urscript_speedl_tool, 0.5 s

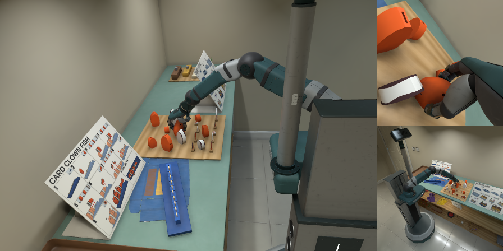R -122 758 1227, 9 97 22, -93 0 37, 49, tips 15 15 124, 24 78 126, 6 79 125. Base. Camera 1637, -5 52 85, 100 9 0

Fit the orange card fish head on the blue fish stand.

speedl(in_tool([0.008, -0.024, -0.157, -0.02, 0.00, -0.06]), a=5)
rq_move(166)
set_thumb([0.000, 0.004, -0.002])
set_index([0.001, -0.006, -0.001])
set_middle([0.000, -0.006, 0.000])
set_base([0.000, 0.000, 0.000])
